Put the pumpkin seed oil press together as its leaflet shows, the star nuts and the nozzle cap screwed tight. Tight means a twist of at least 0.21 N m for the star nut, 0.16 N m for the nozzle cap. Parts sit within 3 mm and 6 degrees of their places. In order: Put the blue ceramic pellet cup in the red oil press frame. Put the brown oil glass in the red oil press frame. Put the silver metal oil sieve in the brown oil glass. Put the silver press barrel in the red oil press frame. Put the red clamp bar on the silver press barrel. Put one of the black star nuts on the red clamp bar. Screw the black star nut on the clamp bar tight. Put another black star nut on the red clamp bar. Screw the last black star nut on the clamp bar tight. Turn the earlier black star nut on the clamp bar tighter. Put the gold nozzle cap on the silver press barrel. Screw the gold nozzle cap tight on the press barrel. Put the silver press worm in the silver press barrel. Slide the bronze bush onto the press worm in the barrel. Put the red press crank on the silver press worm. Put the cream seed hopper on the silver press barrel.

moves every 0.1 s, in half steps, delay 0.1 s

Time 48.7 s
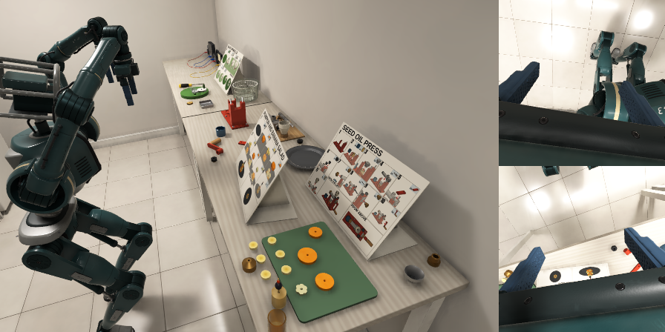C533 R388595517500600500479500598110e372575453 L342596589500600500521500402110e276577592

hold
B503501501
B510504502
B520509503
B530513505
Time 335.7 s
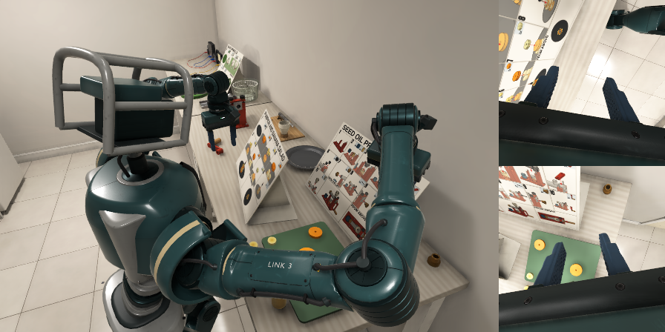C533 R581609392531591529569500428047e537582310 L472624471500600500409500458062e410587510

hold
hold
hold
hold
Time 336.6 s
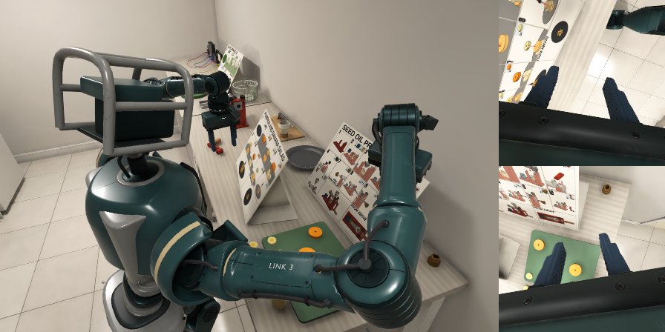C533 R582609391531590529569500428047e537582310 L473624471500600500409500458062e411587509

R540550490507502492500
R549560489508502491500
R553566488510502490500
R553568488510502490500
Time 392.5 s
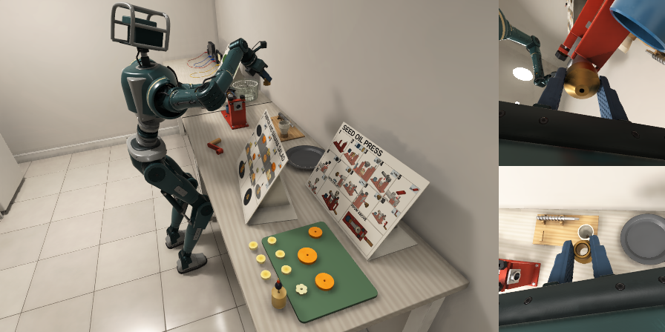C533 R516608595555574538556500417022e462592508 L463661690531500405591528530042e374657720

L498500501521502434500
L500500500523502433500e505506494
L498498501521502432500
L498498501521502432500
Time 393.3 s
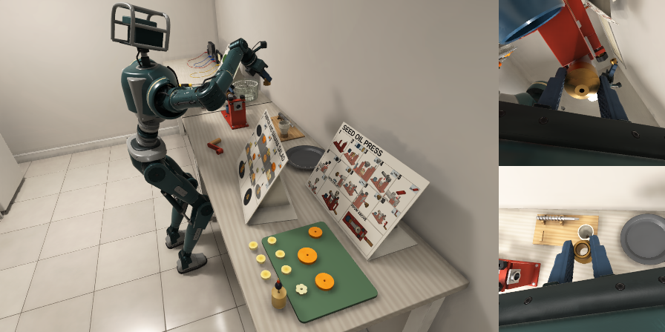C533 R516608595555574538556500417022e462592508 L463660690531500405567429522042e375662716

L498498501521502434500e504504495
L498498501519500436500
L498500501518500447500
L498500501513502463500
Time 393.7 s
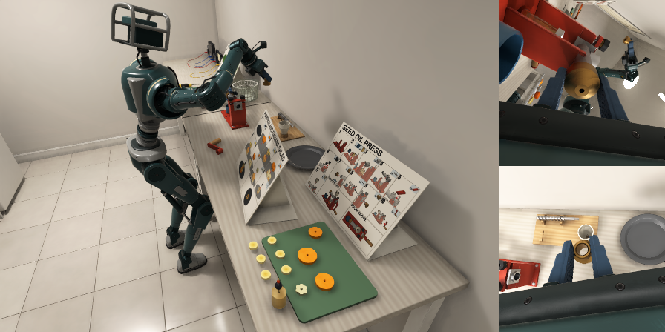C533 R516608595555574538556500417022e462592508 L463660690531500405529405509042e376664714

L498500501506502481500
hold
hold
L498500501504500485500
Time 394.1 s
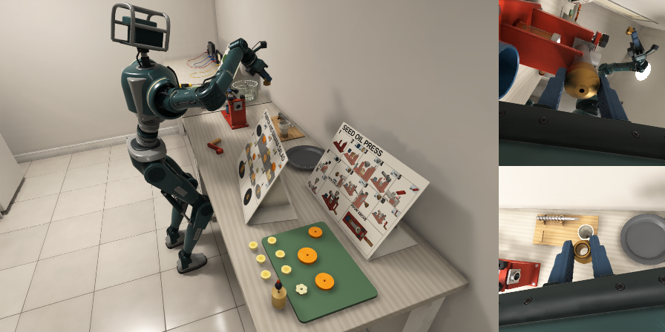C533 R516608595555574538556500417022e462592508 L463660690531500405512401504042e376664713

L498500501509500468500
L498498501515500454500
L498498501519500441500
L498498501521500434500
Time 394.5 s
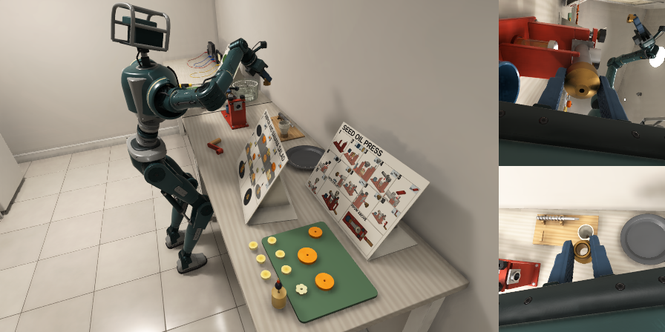C533 R516608595555574538556500417022e462592508 L463660690531500405484401495042e377665712

L498498501521500432500
L498498501521500432500e505502494
L498498501521500434500
L498498501521502434500
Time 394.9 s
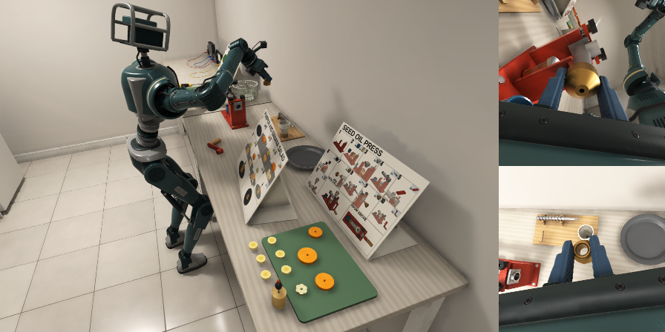C533 R516608595555574538556500417022e462592508 L462660689531500405438424479042e378667710

L498498501521502432500
L498498501520502433500
L498500501520502433500
L498500501520502433500
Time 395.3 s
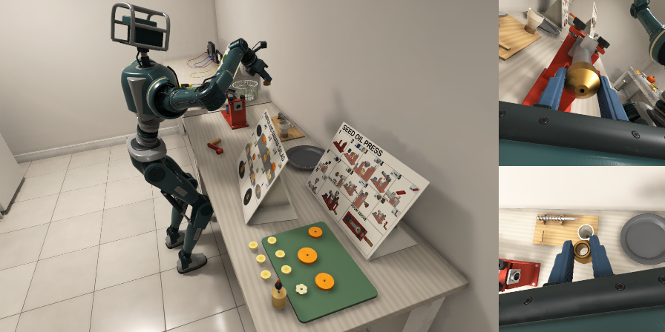C533 R516608595555574538556500417022e462592508 L462661689531500405412462471042e379668707

L500500500521502434500
L498500501521502434500
L498500501521502432500e503502498
L498500501521502432500
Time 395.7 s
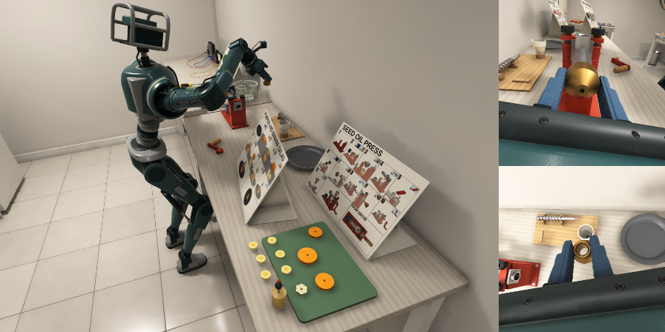C533 R516608595555574538556500417022e462592508 L462661689531500405406515469042e381669705

L498500501521502434500
L498500501521500434500
L498500501521500437500
L498500501518502447500
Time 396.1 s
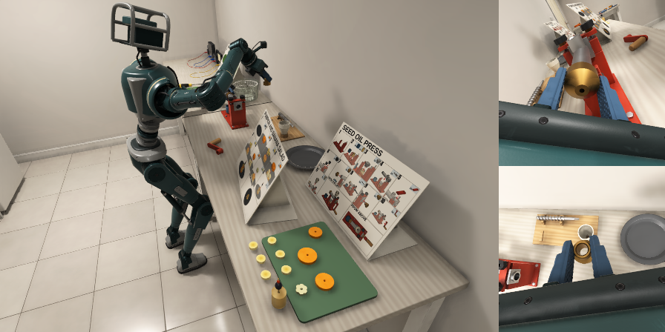C533 R516608595555574538556500417022e462592508 L463661689531500405427564476042e381670704

L498500501511502462500
L498500501507500480500
hold
hold
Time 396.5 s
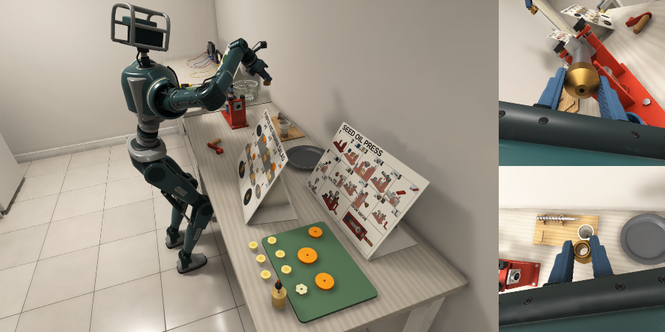C533 R516608595555574538556500417022e462592508 L463661689531500405450585484042e382670703

L498500501500500500514
hold
hold
hold
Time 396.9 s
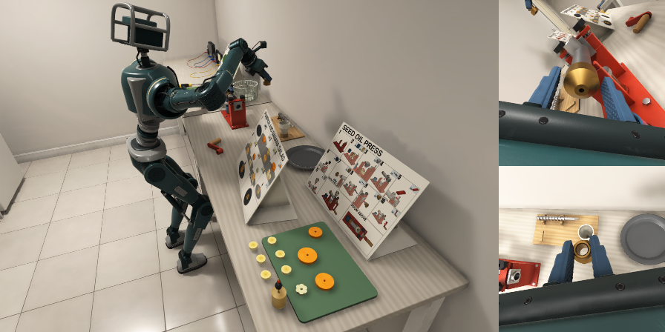C533 R516608595555574538556500417022e462592508 L462661690531500405450585484056e382671703

hold
hold
L500500500494500522500
L500500500486500545500
L500498500477500567500
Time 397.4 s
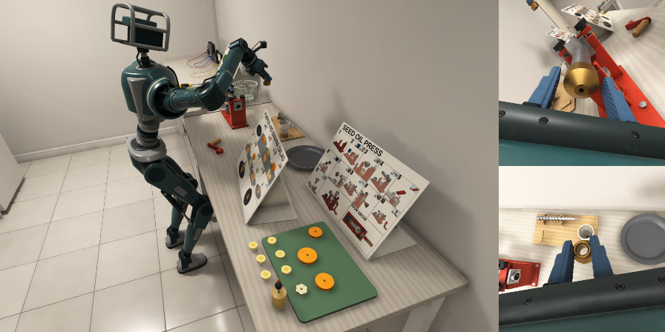C533 R516608595555574538556500417022e462592508 L462661689531500405444581482056e382670703

L500498500472500586500e492492513
L500500500469500595500
L500500500469500595500
L500500500468500594500
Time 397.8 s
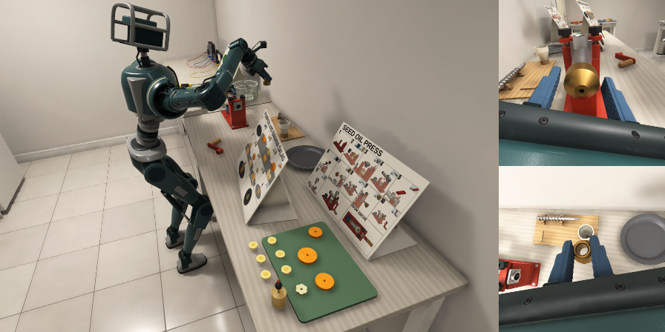C533 R516608595555574538556500417022e462592508 L462661689531500405407520470056e381669705

L500500500469500595500
L500502500469500595500e492490516
L500500500469500595500
L500500500469500595500
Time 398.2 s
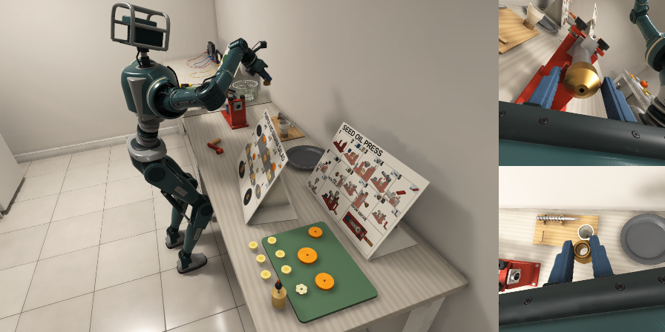C533 R516608595555574538556500417022e462592508 L462661689531500405420446474056e379668708

L500500500469500595500
L500500500469500595500
L500500500469500595500e493488518
L500500500469500595500
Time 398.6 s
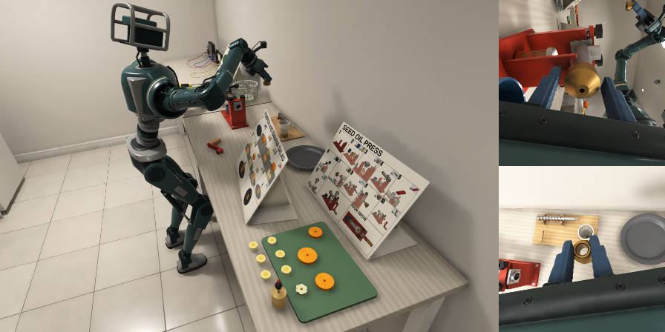C533 R516608595555574538556500417022e462592508 L463660689531500405470405490056e378666710

L501500502469500595500
L500498500469500595500
L500500500468500594500
L500500500468500594500e493484518
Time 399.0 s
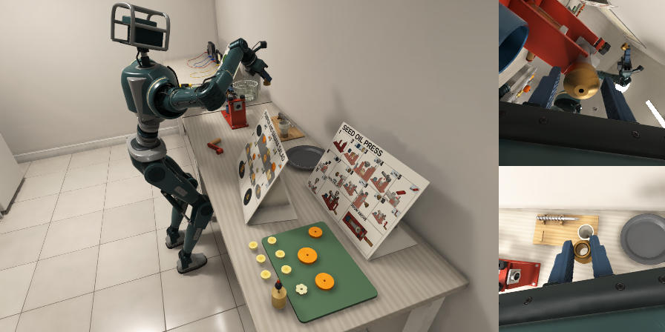C533 R516608595555574538556500417022e462592508 L463660689531500405549414516056e376663714

L500500500469500595500
L500500500470500594500
L500500500470500594500
L498500501469500595500
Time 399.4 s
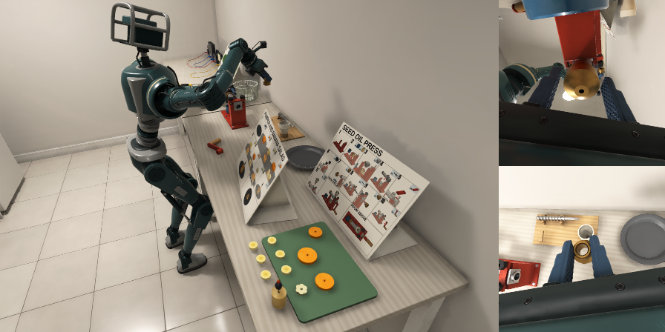C533 R516608595555574538556500417022e462592508 L463661689531500405589465529056e375660717

L500500500469500595500
L500500500469500595500
L500500500469500595500e495480516
L500500500469500595500
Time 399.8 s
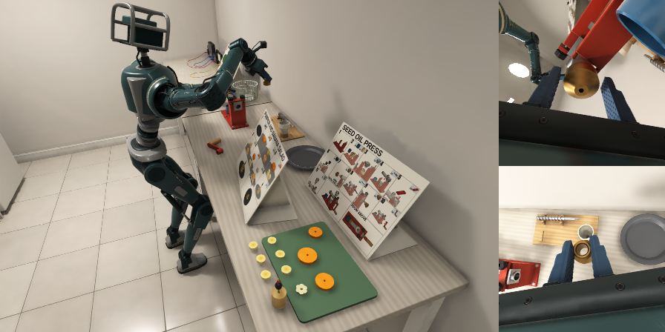C533 R516608595555574538556500417022e462592508 L463661689531500405587541528056e374657720

L498500501471500591500
L498500501476500575500
L500498500484500552500
L500500500491500529500
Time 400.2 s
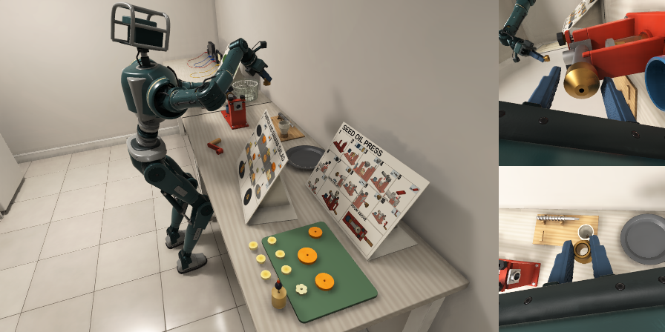C533 R516608595555574538556500417022e462592508 L463661689531500405541590513056e373653723

hold
hold
hold
L500500500500500500494
hold
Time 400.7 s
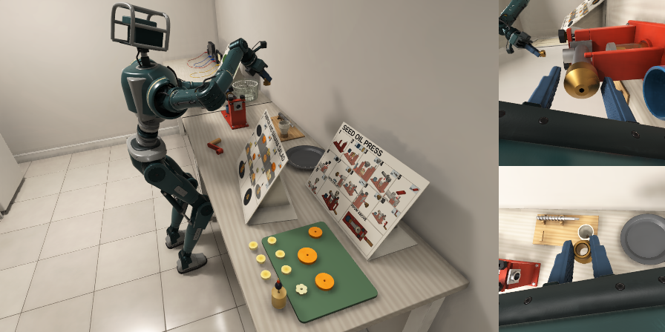C533 R516608595555574538556500417022e462592508 L463661689531500405529595510056e373652723

L500500500500500500494
hold
L499500498500500500494
hold
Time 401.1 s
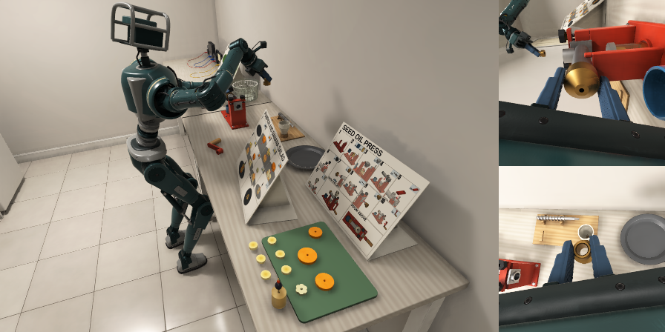C533 R516608595555574538556500417022e462592508 L463661689531500405529595510045e373652723

hold
hold
L500500500500500500494
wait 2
L500500500504500485500
L502500499511500467500
L502500499516500451500
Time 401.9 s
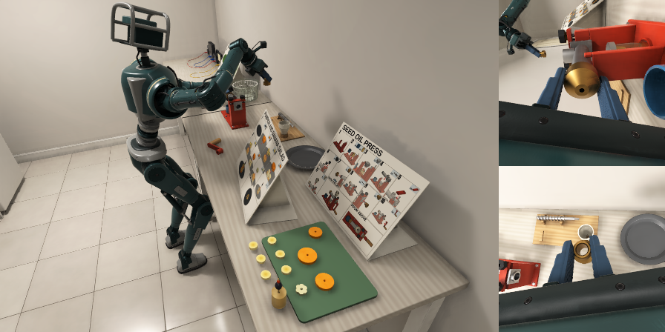C533 R516608595555574538556500417022e462592508 L463661689531500405533594511044e373653723

L502500499521500437500
L502500499521500432500e501508494
L502500499521500432500
L502500499521500432500
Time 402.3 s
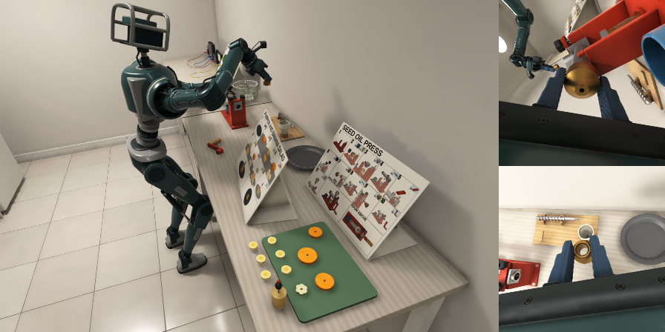C533 R516608595555574538556500417022e462592508 L463661689531500405565573521044e374655722

L502500499521500432500
L502500499523500430500
L502500499520500433500
L502500499517500445500
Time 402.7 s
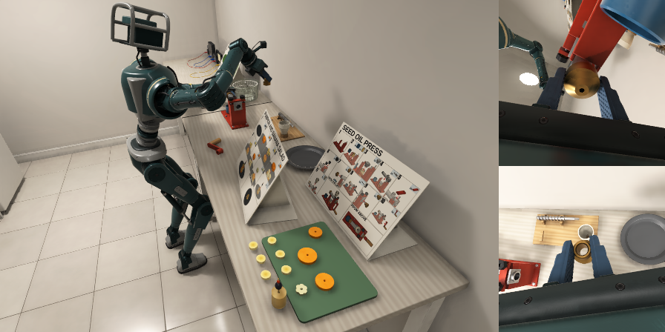C533 R516608595555574538556500417022e462592508 L463661689531500405592525530044e374658719

L502500499511500462500
L502500499506500481500
hold
hold
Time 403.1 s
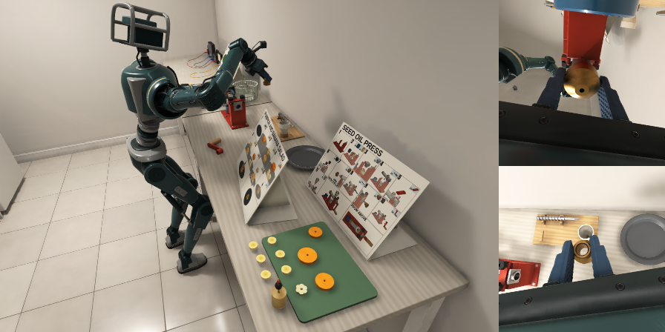C533 R516608595555574538556500417022e462592508 L463661689531500405594487531044e374660718

L500500500506500485500
L500500500512500469500
L500500500516500451500e502502496
L500500500519500438500
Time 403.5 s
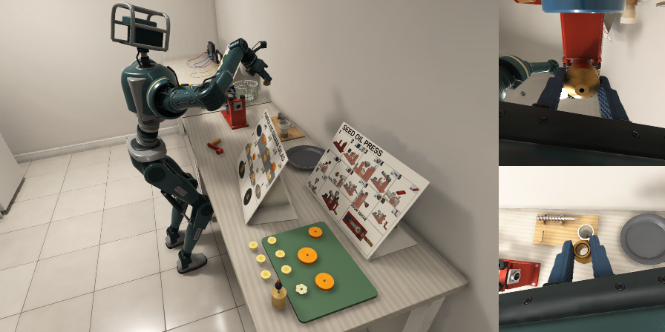C533 R516608595555574538556500417022e462592508 L463661689531500405592474530044e374660717

L500500500521500432500
L499500498521500432500
L499500498521500432500
L499500498521500432500
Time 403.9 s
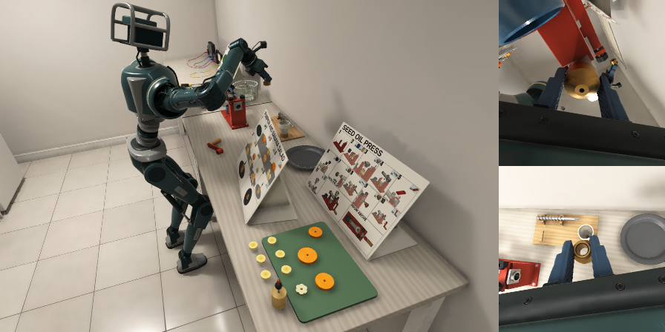C533 R516608595555574538556500417022e462592508 L463660689531500405567429522044e375662715

L502500499523500430500
L502500499521500432500
L500500500517500445500
L500500500513500460500
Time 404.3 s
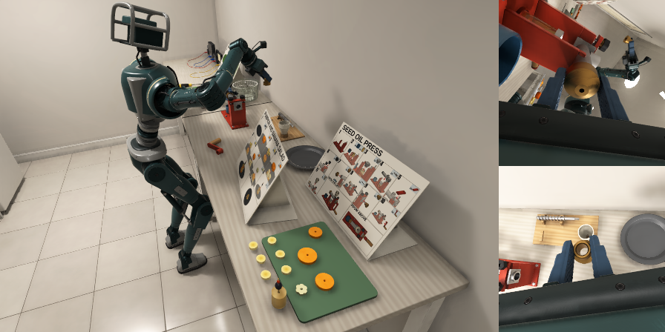C533 R516608595555574538556500417022e462592508 L463660689531500405522403507043e376664712

L499500498507500480504
hold
hold
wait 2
L499500498504500492500
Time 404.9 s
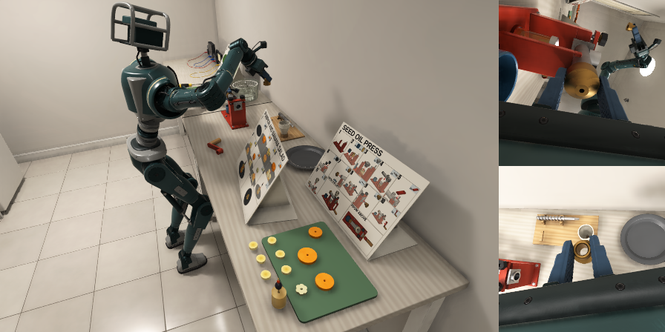C533 R516608595555574538556500417022e462592508 L463660689531500405504400502042e377665712

L499500498506500485500e498498504
L499500498507500480500
L500500500508500474500
L500500500510500470500
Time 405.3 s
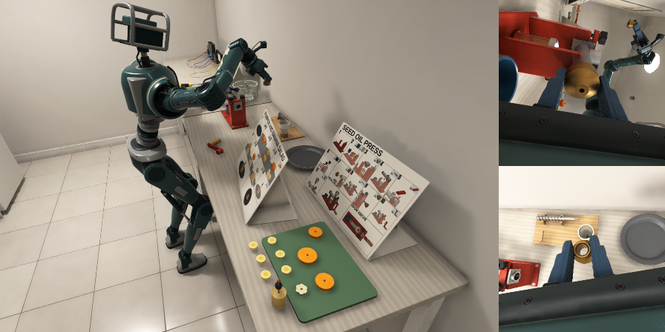C533 R516608595555574538556500417022e462592508 L463660689531500405496400499043e377665712

L500500500509500468500
L500500500510500470500
L500500500510500470500
L500500500506500475500
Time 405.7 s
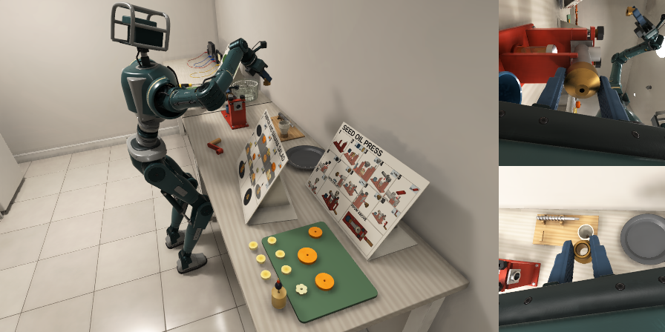C533 R516608595555574538556500417022e462592508 L463660689531500405476403492044e377666711

L499500498505500484500
L499500498503500490500
hold
L500500500
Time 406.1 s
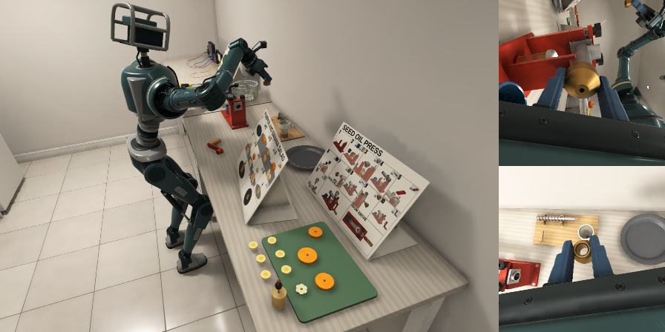C533 R516608595555574538556500417022e462592508 L463660689531500405463408488043e377666710

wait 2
L500500500502500496500
L500500500502500493500
L500500500503500488500
L500500500504500485500
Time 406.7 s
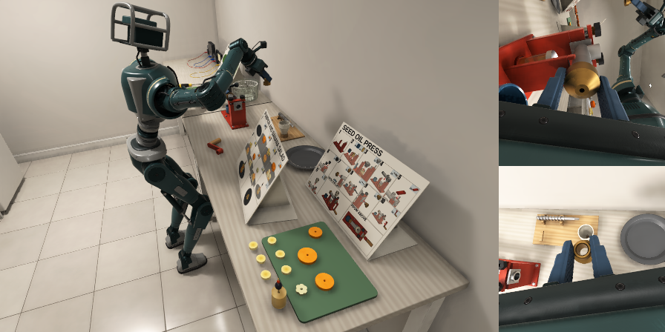C533 R516608595555574538556500417022e462592508 L463660689531500405460409487043e378666710

L500500500503500488500
L499500498503500490500
hold
hold
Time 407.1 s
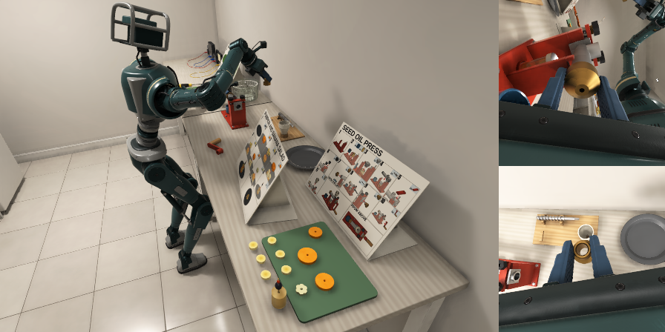C533 R516608595555574538556500417022e462592508 L463660689531500405454413485043e378667710

L500500500500502497515
hold
hold
hold
hold
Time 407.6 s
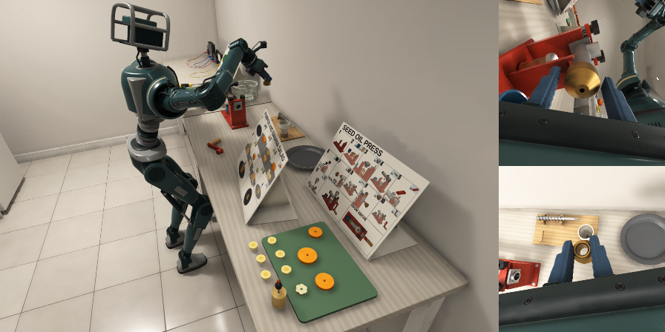C533 R516608595555574538556500417022e462592508 L463661689530500405453413485058e378666710

hold
R490504507504496505500 L496500505498500507500
R479510516507492510500 L494500512496500515500
R468514524512488513500 L493500520492498523500
R463516530515486516500 L494500525490500530500
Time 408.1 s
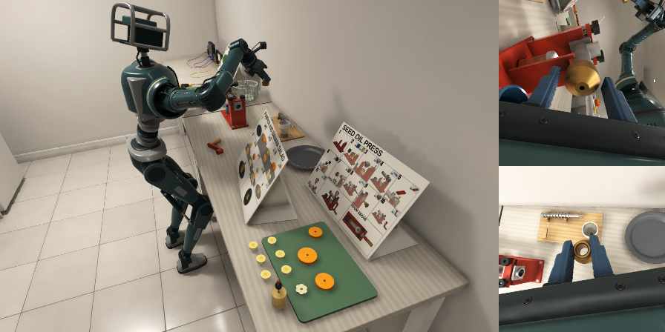C533 R514609597551575541559504419022e462592507 L462661690530500405458411486058e378666710

R459520533516484518500 L493500528489500533500
R459522533517482520500 L491498529491500532500
R459520533517482520500 L490492523495500526500
R458520534516484518500 L488484517501500522500
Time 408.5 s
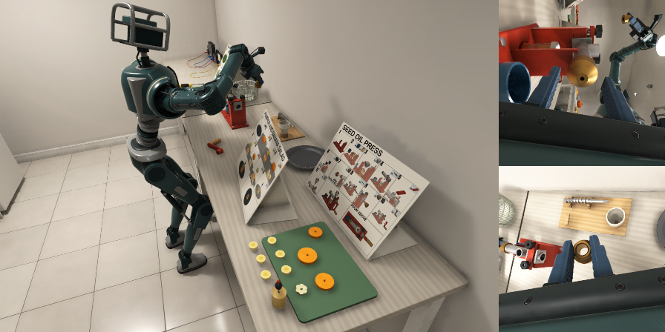C533 R505613604535575556566522428022e462596506 L460660696531500405480402493058e377663713

R457520532516484518500 L485472506514500512500e480480527
R457518532516484518500 L483460498525502504500
R457518532517484520500 L481452494532502499500
R457518532517482520500 L480450493533502498500
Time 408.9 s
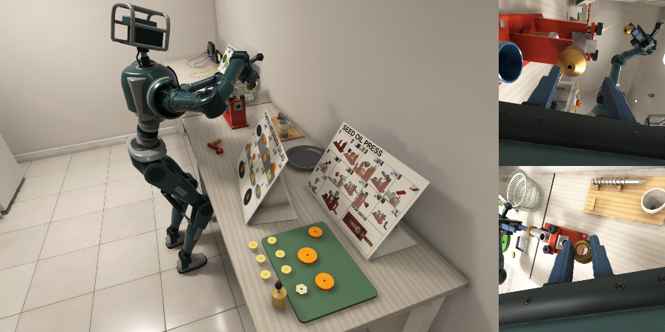C533 R496618611517571568570540441022e462598506 L457654698530513405490402484058e374659718

R458516531516482518500 L481448492534502495500
R460516530516484518500 L483450488534502495500
R458518531516484518500e505502504 L484460475533502498500
R458518531516484518500 L486472461533504498503
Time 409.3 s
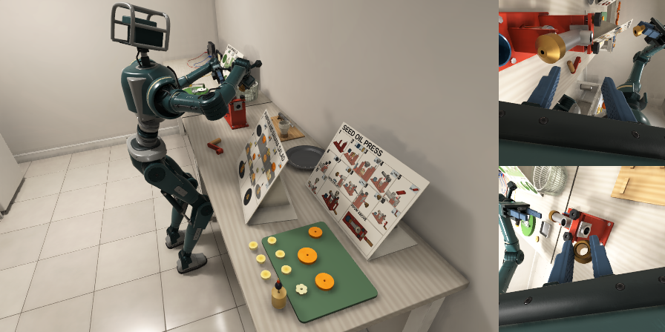C533 R486621618497563578570557456022e464601506 L453643696530536412487410459058e370652724

R457518529517482520500 L487478450532504496500
R456518528517482520500 L490482443532502496500
R458516527516484518500 L492486439533502498496
R458516527516484518500 L491486437535502497495
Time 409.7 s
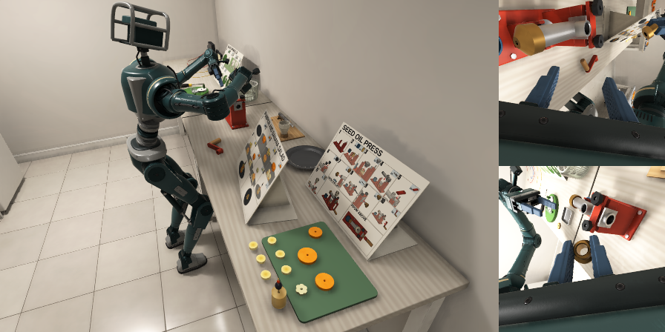C533 R477626625478551583565571473022e466602508 L450638685529557423485423437061e371647727

R458516527517484520500 L491486437534502495500
R458516527517484520500 L492488439532504496500
R459516528516484518500 L492488439533504498500
R457516529516484518500 L491488442533502498500
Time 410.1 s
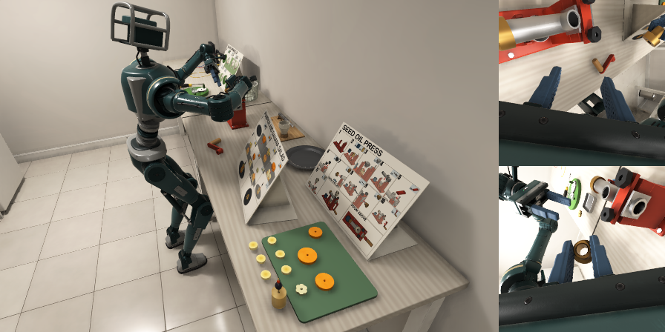C533 R467629631461536585556582490022e470606512 L448635671530574440481443420056e378641727

R458516527517484520500 L491486442532502496500
R458516524516484518500 L491486442532502496500
R467512519514486515500 L490484440533502498500e561428482
R478508514508490511500 L489484441533504498503e555404484
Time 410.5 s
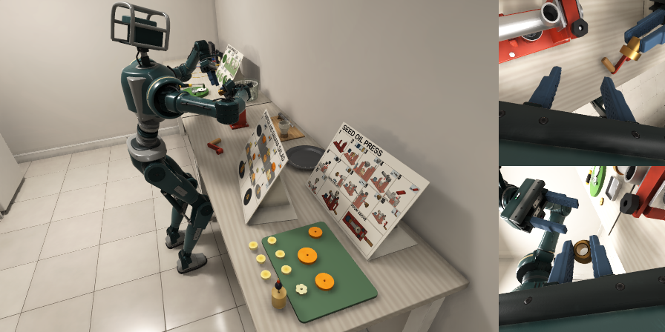C533 R458633637447519583544590507022e475613519 L446632658531587461479466408056e391632724

R488504507e506506511 L487484440535504497500e554394475
R496500501501500502500 L489482441532502496496e550392463
Re500494500 L493484453525502496500e537406463
L496490468517502500500
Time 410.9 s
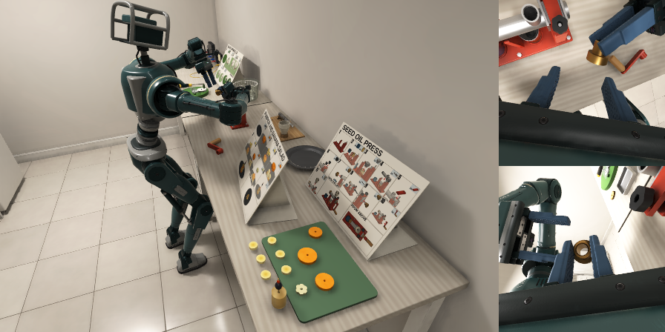C533 R455634639443513581539591513022e476615522 L444628644533593484477492403056e403609718

L498492484
L499500496503500500500
L500500500
hold
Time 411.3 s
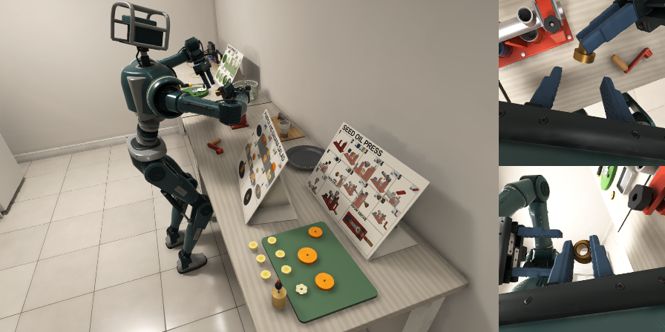C533 R455634639443513581539591513022e476615522 L443627640533594492476500403054e408602713

hold
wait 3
R499500498
hold
hold
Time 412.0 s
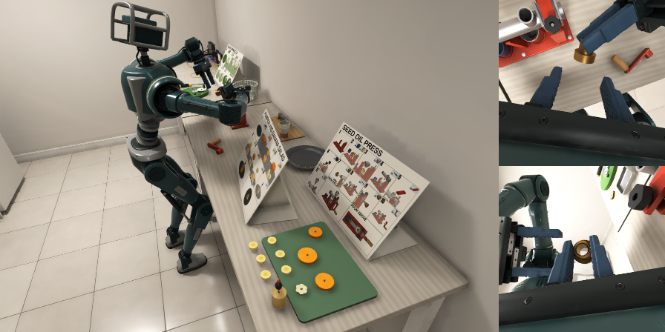C533 R455634639443513581539591513022e476615521 L443627640533594492476500403054e408601713

hold
L504506499
L509512498500500500503
L513520498
L516526495499502498494
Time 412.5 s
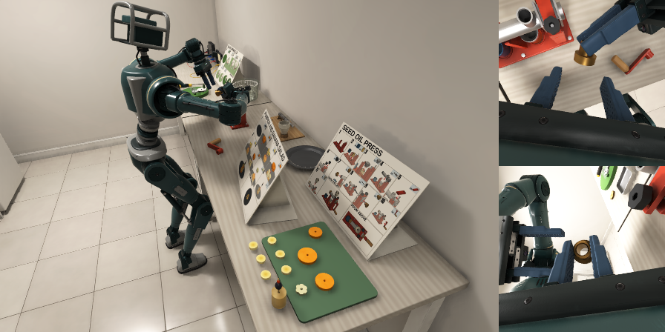C533 R454634639443513581539591513022e476615521 L444628640533594492476500403054e408602713

L518528494
L516528495500500500500
L516528495
L516526495500500500497
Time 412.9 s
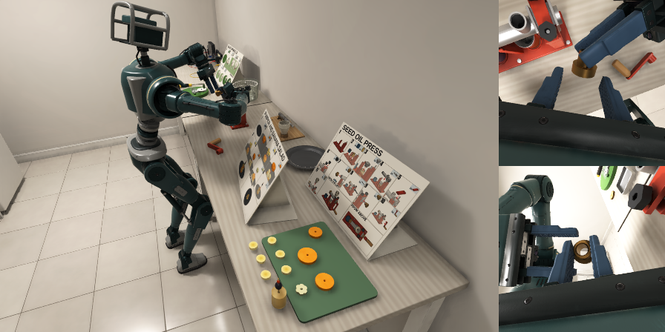C533 R455634639443513581539591513022e476615521 L448635639533594492476500403051e409606712

L513520498
L508516497
hold
hold
